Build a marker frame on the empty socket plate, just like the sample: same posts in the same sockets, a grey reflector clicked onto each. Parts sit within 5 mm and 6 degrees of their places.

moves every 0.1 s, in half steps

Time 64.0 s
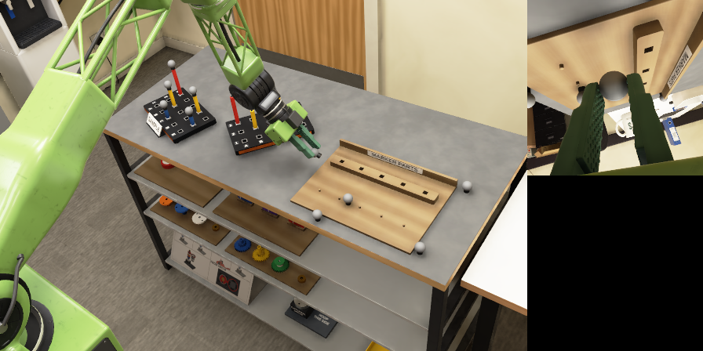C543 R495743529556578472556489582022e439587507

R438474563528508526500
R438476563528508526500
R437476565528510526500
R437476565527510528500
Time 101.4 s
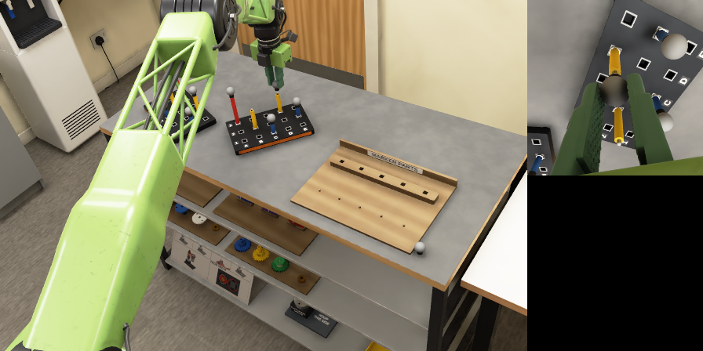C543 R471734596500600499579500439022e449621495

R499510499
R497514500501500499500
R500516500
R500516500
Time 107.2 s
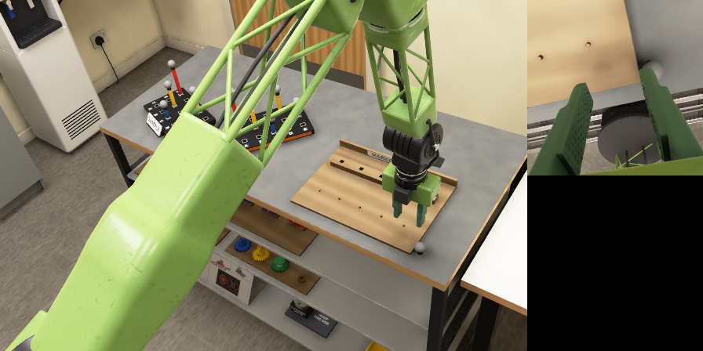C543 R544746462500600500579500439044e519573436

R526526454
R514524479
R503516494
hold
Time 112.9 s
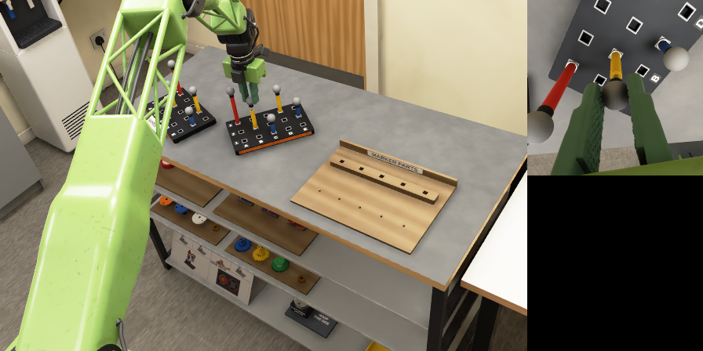C543 R453735580500600500586500450022e438600491

hold
hold
R499506499499500499500
R499512499
R499516499
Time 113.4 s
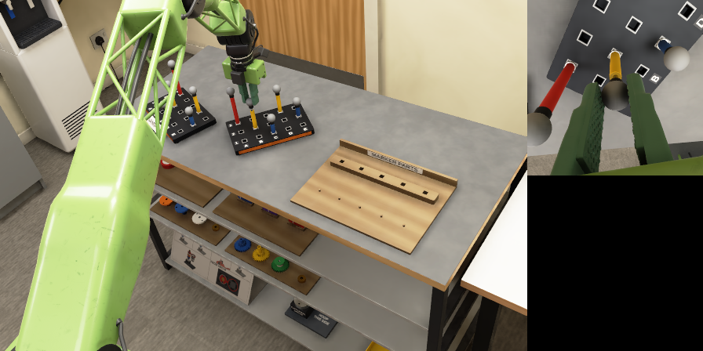C543 R453736580500600499586499450022e438601492

R500516500
R500518500501500499500
R500520500
R500518500
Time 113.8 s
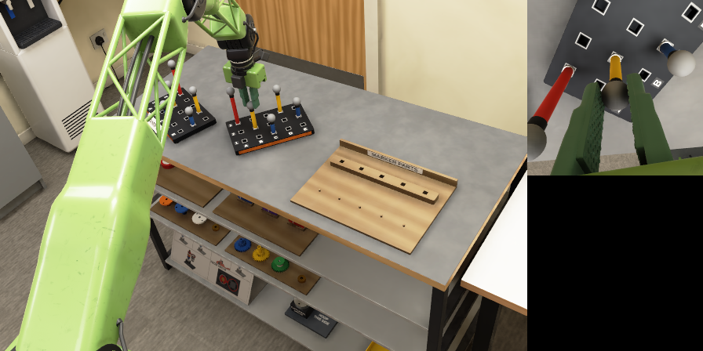C543 R453739580501600500586499450022e438602492

R500524500
hold
hold
R500516497
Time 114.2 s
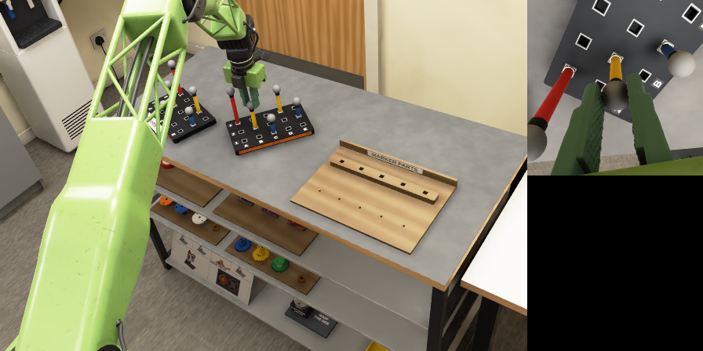C543 R453739580501600500586499450022e438603492

R500508497
R499502499
R499496499
hold
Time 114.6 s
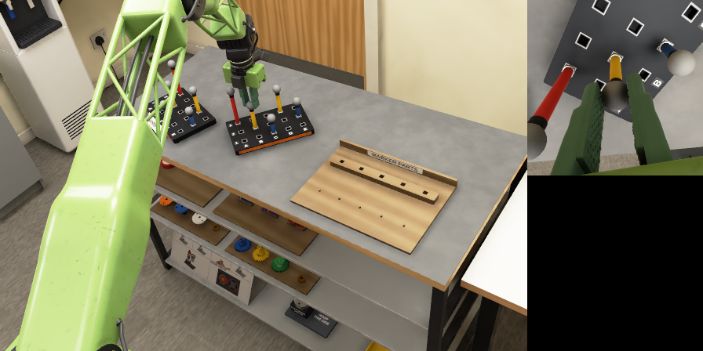C543 R453738580501600500586499450022e438602492

hold
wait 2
R500504500
R500508500
R500508500
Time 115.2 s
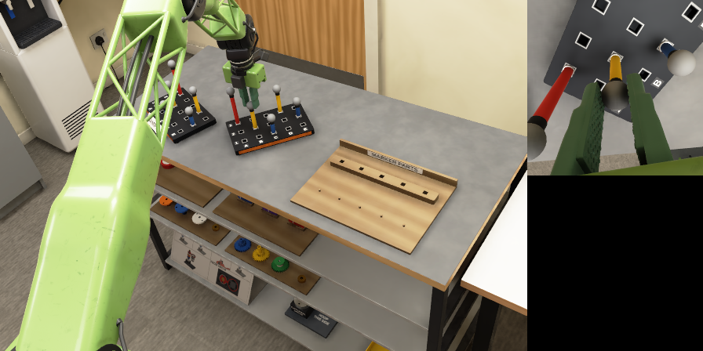C543 R453739580501600500586499450022e438602492

hold
hold
R500506500500500500522
hold
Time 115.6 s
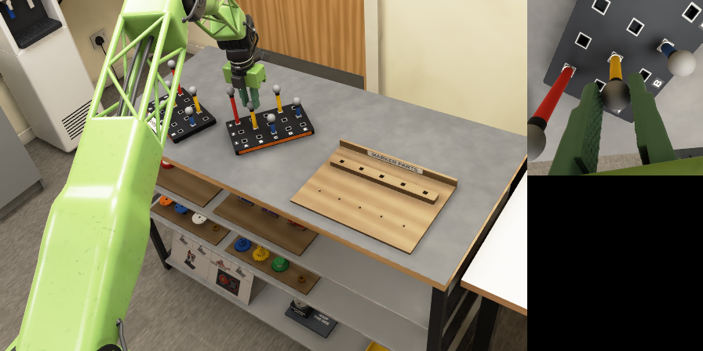C543 R453739580501600500586499450030e438602492

hold
R500498500
hold
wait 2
R500498500
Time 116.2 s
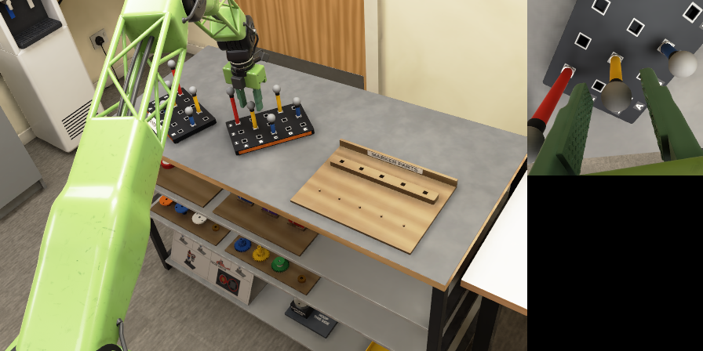C543 R453739580501600500586499450044e438602492

R500490500
R500476500
R500454500
R499432499
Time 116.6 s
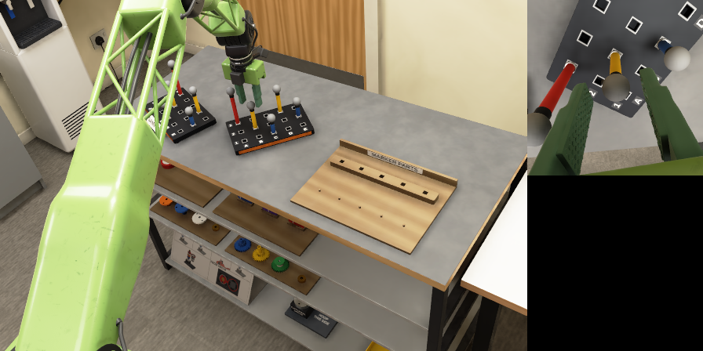C543 R453734580501600500586499450044e438599491

R497412494
R495400488
R489406480
R484424468
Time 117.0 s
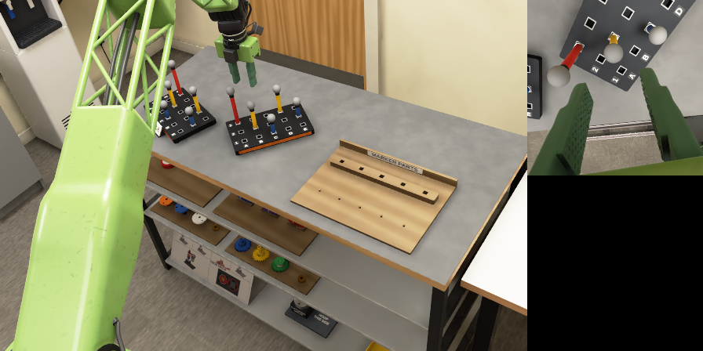C543 R451715578501600500586499450044e436584485

R482452465
R486476470
R491494481
R496500490
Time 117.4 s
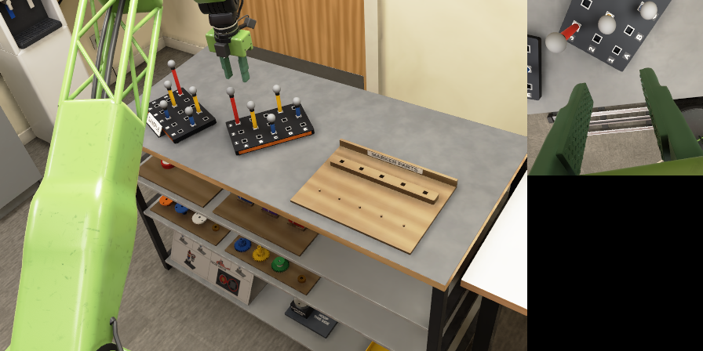C543 R448708572501600500586499450044e434575481

hold
hold
hold
hold
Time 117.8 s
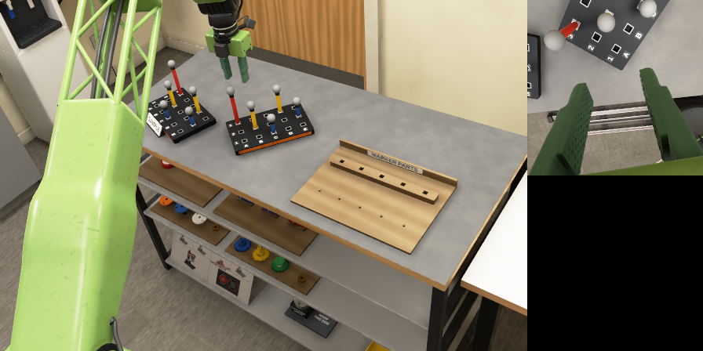C543 R448708571501600500586499450044e434574481

hold
hold
hold
hold
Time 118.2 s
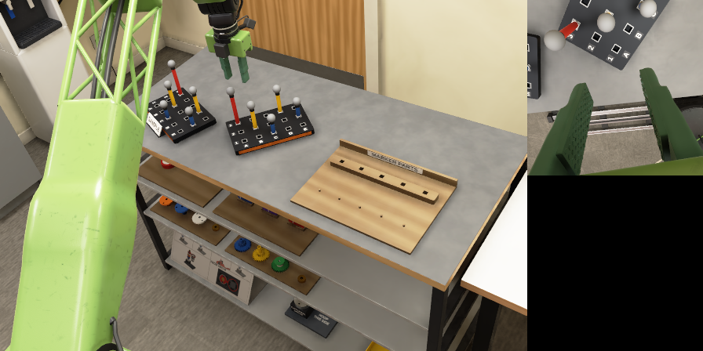C543 R448708571501600500586499450044e434574481

done
